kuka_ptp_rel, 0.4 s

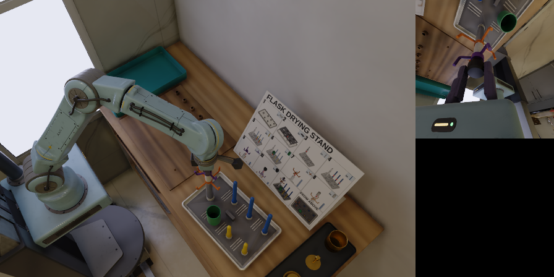R joints 14 37 -46 81 1 88 132, 477 -362 264, 0 0 -100, -62 -78 0, 30. Torso joints 513. Base. Camera 246 -743 1145, 29 45 -84, 80 -60 -5

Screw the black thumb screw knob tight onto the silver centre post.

PTP_REL {A1 -0.04, A2 0.05, A3 -0.08, A4 -0.10, A5 -0.10, A6 0.17, A7 0.20}
GRIP(45.2)
